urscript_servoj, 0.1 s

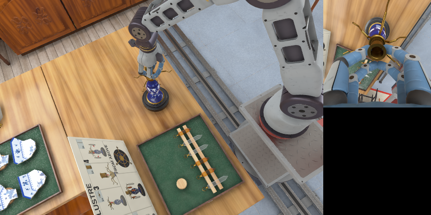R joints 49 24 107 0 48 104, 575 -393 252, 0 0 -100, -90 -44 0, 19, tips 18 -18 146, 18 18 146, -18 5 141, -18 -5 142. Torso joints 494. Base. Camera 755 135 1037, -15 -42 -89, -87 48 -8
servoj([0.8617, 0.4249, 1.8745, 0.0053, 0.8427, 1.8173])
rq_move(216)
set_thumb([0.018, -0.018, 0.146])
set_index([0.018, 0.018, 0.146])
set_middle([-0.018, 0.005, 0.141])
set_ring([-0.018, -0.005, 0.142])
set_torso([0.494])
set_base([0.000, 0.000, 0.0000])

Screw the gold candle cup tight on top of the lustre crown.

servoj([0.8457, 0.4354, 1.8567, 0.0048, 0.8478, 2.3835])
rq_move(245)
set_thumb([0.019, 0.007, 0.135])
set_index([0.018, -0.017, 0.128])
set_middle([-0.018, -0.014, 0.131])
set_ring([-0.018, 0.015, 0.131])
set_base([0.000, 0.000, -0.0001])
